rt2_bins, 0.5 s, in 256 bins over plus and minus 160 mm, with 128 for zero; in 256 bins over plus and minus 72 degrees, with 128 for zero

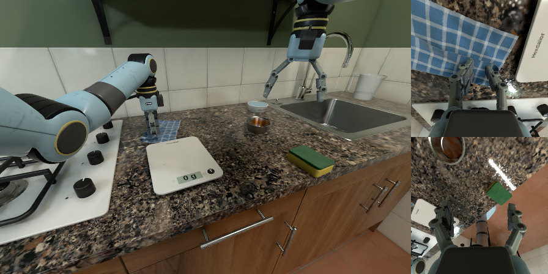R 641 5 170, 0 0 -100, 0 -100 0, 104. L 562 426 11, -3 -3 -100, -73 -68 5, 26. Head 24 29. Camera 155 37 289, 80 36 -48, 41 -91 0

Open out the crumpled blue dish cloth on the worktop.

0 128 128 128 128 128 128 0 117 118 126 130 125 128 81 128 128
